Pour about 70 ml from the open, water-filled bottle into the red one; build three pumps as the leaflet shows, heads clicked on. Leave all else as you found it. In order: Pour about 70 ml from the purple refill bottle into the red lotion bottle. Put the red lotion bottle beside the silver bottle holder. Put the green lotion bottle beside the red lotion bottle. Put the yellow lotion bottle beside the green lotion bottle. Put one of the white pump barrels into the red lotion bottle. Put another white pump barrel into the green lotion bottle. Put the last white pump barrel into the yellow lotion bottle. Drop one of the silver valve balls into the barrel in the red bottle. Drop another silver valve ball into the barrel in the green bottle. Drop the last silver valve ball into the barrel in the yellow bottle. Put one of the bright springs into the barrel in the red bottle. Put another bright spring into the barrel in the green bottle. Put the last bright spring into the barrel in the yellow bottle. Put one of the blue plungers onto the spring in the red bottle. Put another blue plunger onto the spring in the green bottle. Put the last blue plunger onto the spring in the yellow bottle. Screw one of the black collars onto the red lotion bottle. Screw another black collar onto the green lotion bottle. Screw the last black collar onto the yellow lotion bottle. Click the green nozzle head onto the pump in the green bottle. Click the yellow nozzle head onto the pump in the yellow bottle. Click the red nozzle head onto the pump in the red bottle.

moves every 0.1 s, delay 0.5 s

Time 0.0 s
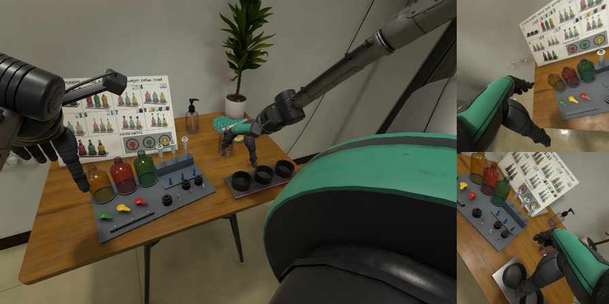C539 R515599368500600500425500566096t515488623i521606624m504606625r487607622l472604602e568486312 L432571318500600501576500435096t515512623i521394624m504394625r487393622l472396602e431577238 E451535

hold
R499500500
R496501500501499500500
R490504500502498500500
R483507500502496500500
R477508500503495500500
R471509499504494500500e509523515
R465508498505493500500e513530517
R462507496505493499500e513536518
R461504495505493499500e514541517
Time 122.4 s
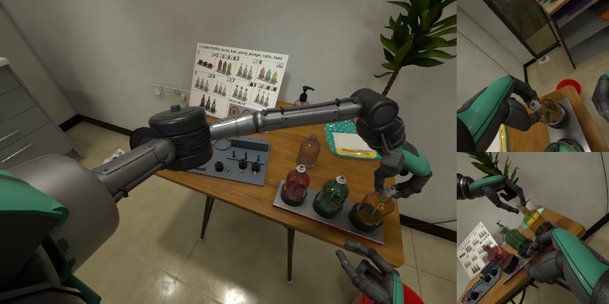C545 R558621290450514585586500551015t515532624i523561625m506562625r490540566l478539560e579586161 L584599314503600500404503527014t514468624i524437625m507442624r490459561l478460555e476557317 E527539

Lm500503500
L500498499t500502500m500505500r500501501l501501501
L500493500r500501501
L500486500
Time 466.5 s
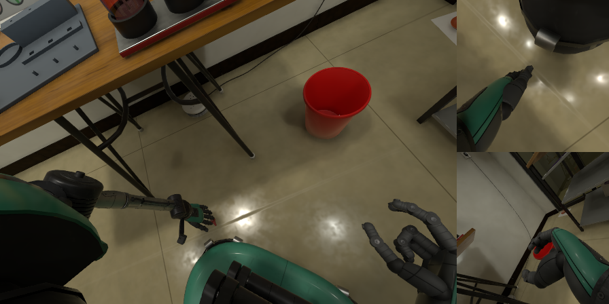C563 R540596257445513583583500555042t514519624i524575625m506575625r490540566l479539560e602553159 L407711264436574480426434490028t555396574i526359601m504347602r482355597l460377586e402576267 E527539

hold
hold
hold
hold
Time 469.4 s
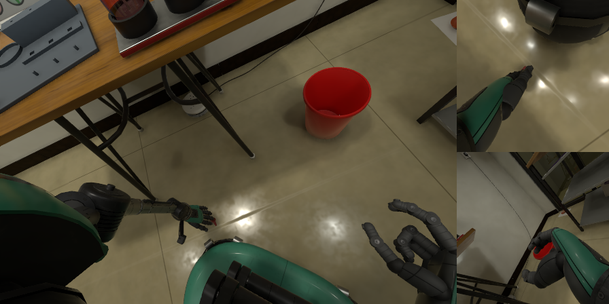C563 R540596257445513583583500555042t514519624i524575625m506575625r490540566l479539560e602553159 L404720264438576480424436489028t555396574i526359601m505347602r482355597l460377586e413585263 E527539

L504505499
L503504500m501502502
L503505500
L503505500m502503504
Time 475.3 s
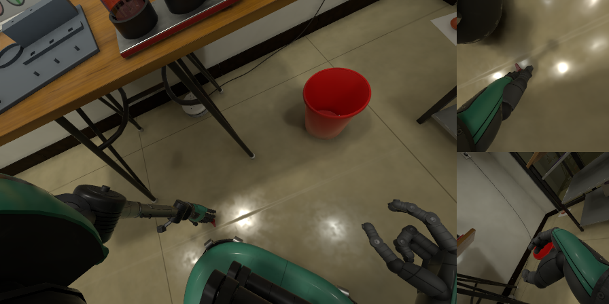C563 R540597257445513583584500555042t514519624i524575625m506575625r490540566l479539560e602553159 L408720285465572560451431554027t555396574i526359601m505348602r482355597l460377586e411584262 E527539

L506503502m501499500
L506504502m502497497
L506503501
L506502502
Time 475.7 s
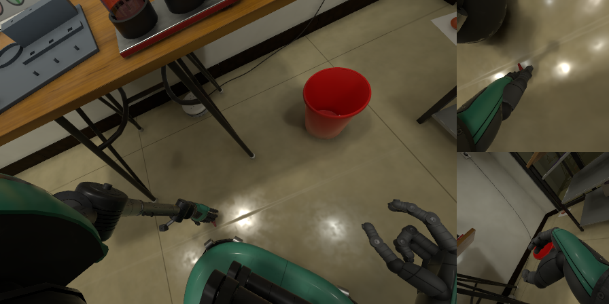C563 R540596257445513583583500555042t514519624i524575625m506575625r490540566l479539560e602553159 L412720285466573560450432554027t555396574i526359601m504349603r482355597l460377586e412584263 E527539

L507501502i500497496
L507501502i500497496
L508500502i500497495
L508498502i500497494m500501500
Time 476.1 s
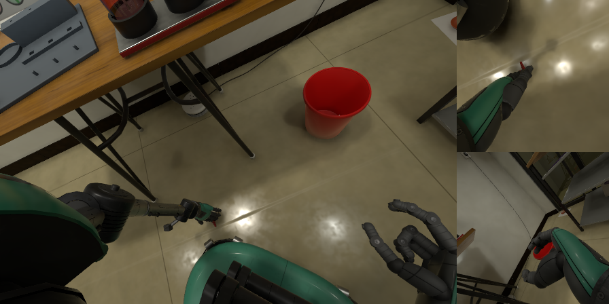C563 R540596257445513583583500555042t514519624i524575625m506575625r490540566l479539560e602552159 L414721286465571561451431553028t555396574i527359600m504347603r482355597l460377586e415586262 E527539

L508495502i500496494
L505490502i500498495
L503483501i500499500
L496479503i500501502
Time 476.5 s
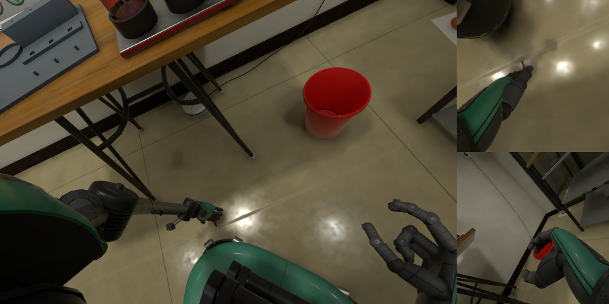C563 R540596257445513583583500555042t514519624i524575625m506575625r490540566l479539560e602553159 L416721286465571561451431554028t555396574i527359600m504346602r482355597l460377586e416586263 E527539

L487479506
L478483510
L473490511
L478496509
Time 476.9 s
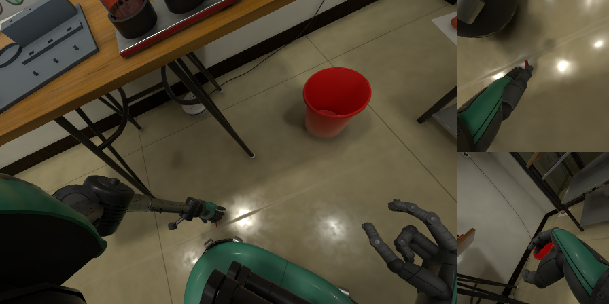C563 R540596257445513583583500555042t514519624i524575625m506575625r490540566l479539560e602553159 L419718287465571561452430553030t555396574i527356594m504347602r482355597l460377586e414585266 E527539

L489499504
L497500501
hold
hold
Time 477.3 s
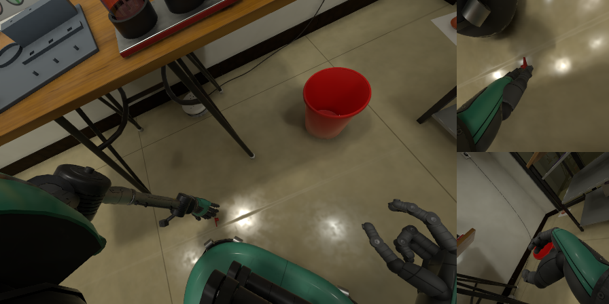C563 R540596257445513583583500555042t514519624i524575625m506575625r490540566l479539560e602553159 L413711290465571561452430553029t555396574i527357597m504347602r482355597l460377586e405577270 E527539

hold
hold
hold
hold
Lt504502501i500501502m500500501
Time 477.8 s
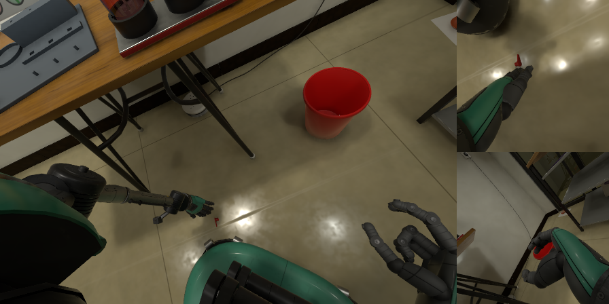C563 R540596257445513583583500555042t514519624i524575625m506575625r490540566l479539560e602553159 L409710292465571561452430553029t555396574i527357597m504347602r482355597l460377586e404576270 E527539

L501500500t518518511i500506507m500506507r500508508l500502501
Lt521546529i498521519m501518515r502548524l501518513
L500500500t500574543i498528522m502531518r506591505l510560515
Lt458588539i498527518m502533514r507589465l517578485
Lt445571521m501526508r505551447l514558462
Lt458541504i499510504m500516504r502513464l511521463
Lt480518498l505502485
Lt494508498m500503501r500500496l502500494
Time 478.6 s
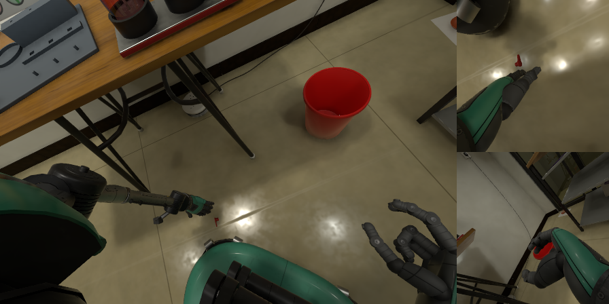C563 R540596257445513583583500555042t514519624i524575625m506575625r490540566l479539560e602553159 L409710292465571561452430553039t572414586i526365606m505355610r483371610l461383590e404576270 E527539

Lt494504498l501500496
L503501498499502500500t496501499r500500499l500500498
L509504492498506501500l500500499
L514507487497509502500t498500501
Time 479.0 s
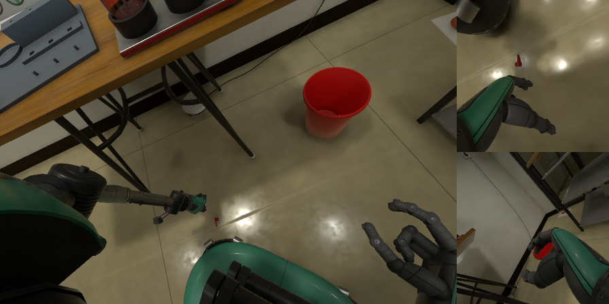C563 R540596257445513583583500555042t514519624i524575625m506575625r490540566l479539560e602553159 L409710292465571561452430553096t525505625i524392623m506391625r490459570l478461566e404576270 E527539

L516508485496511502500
L516508486496511501500t500501500e516506506
L517508485496511501500t501501500e517507505
L517508485496511502500e517508503
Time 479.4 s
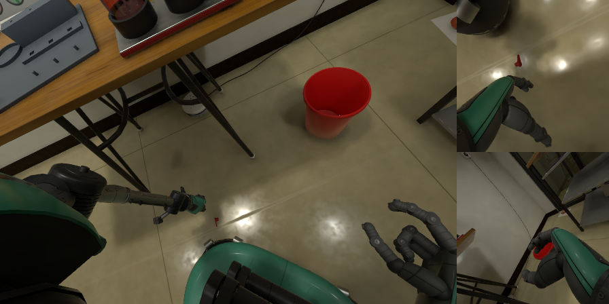C563 R540596257445513583583500555042t514519624i524575625m506575625r490540566l479539560e602553159 L409710292465571561452430553096t517512623i524394624m506394626r490459566l479461560e404576270 E527539

L516508485496511502500e516508502
L516508485496511502500e517508502
L517508486496511502500e519508501
L515507488497510501500e517507501
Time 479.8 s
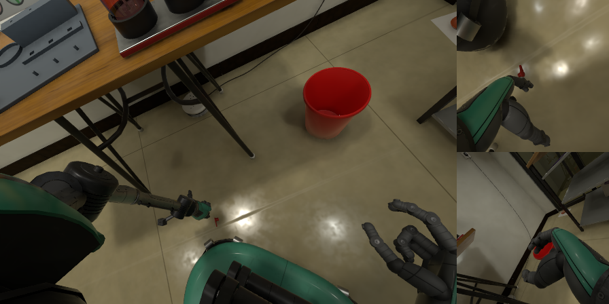C563 R540596257445513583584500555042t514519624i524575625m506575625r490540566l479539560e602553159 L416714286473573562462432563096t514512623i524394624m506394626r490460566l479461560e409579271 E527539

L508504493
hold
hold
L500506500
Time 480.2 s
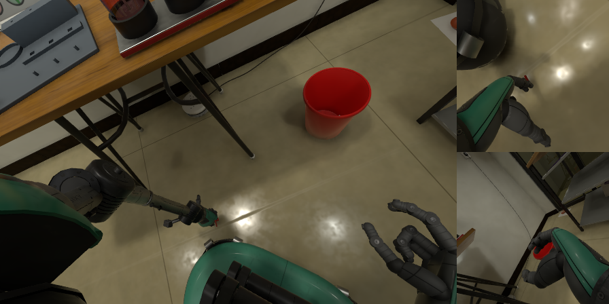C563 R540596257445513583583500555042t514519624i524575625m506575625r490540566l479539560e602553159 L423717279481576562475435572096t515512623i524394624m506394626r490460566l479461560e416582272 E527539

L500512500
L500514499
L500511500
L500508501
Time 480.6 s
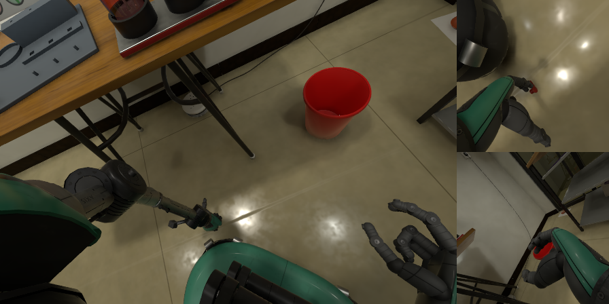C563 R540596257445513583583500555042t514519624i524575625m506575625r490540566l479539560e602553159 L427719276486577562482437575096t515512623i524394624m506394626r490460566l479461560e420584272 E527539

L500507500
L500506500
L501505500
L500505500i500501501
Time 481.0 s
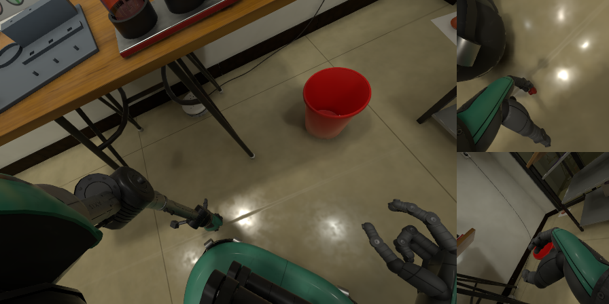C563 R540596257445513583583500555042t514519624i524575625m506575625r490540566l479539560e602553159 L427723276486578561482437576096t515512623i524394624m506394626r490460566l479461560e424587269 E527539

L500504500
hold
L501501501
Li499499500
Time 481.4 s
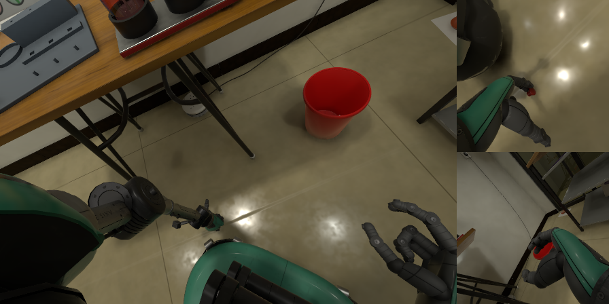C563 R540596257445513583583500555042t514519624i524575625m506575625r490540566l479539560e602553159 L427727276486578561482437576096t515512623i524394624m506394626r490460566l479461560e429590264 E527539

hold
L500500501i498498499m500498499
L499497500
L499494500t500497501i499502501m500502500
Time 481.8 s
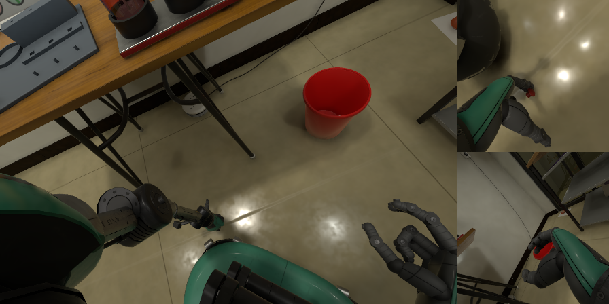C563 R540596257445513583583500555042t514519624i524575625m506575625r490540566l479539560e602553159 L427728275486578561482437576096t515512623i525396625m506394626r490460566l479461560e432592262 E527539

L500492501t500495501i500504500m500506500
L501491501t500493501i500506500m500509500
L500492500t500490500i500510499m500512500
L500493500t500487500i500511500m501513500
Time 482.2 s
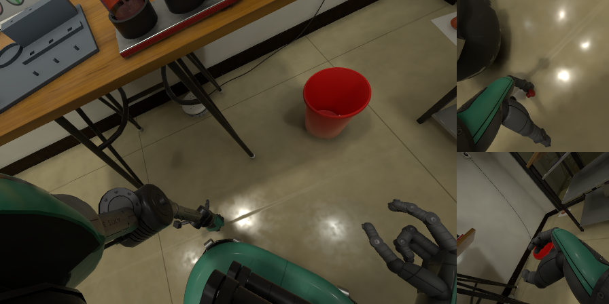C563 R540596257445513583583500555042t514519624i524575625m506575625r490540566l479539560e602553159 L427728275486578561482438576096t515512623i524396625m506395625r490460566l479461560e433592261 E527539

L500495499t499488500i500512500m501512500
L500496500t499487500i500512500m500512500
L500497500t500487500i500511500m500512500
L500497500t500489500i500512500m500512500
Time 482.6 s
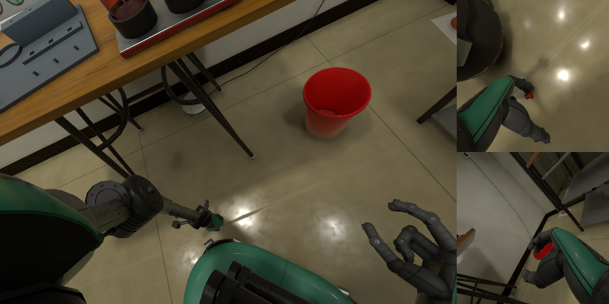C563 R540596257445513583583500555042t514519624i524575625m506575625r490540566l479539560e602553159 L427725276486578561482437576091t515507624i523402626m506400625r490460566l479461560e427589266 E527539

Lt500490500i500507500m500512500
Lt500492500i500505500m500505500
Lt500498500i500503500m500504500
Lt500497500
